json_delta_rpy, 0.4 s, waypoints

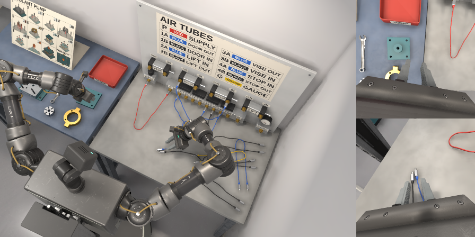R 472 -206 59, -35 51 -79, 82 58 0, 28. L 495 239 201, 34 -7 -94, -20 -98 0, 28. Base. Camera -132 -440 1692, 42 14 -90, 40 -92 5

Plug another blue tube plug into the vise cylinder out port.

{"right": {"position": {"x": 3.5, "y": -1.9, "z": -13.6}, "rotation": {"roll": -0.1, "pitch": 0.1, "yaw": -0.7}, "grip": 0.09}, "left": {"position": {"x": 0.1, "y": 0.2, "z": -0.1}}, "base": {"forward": 0.2, "left": 0.0, "turn_left": 0.0}}
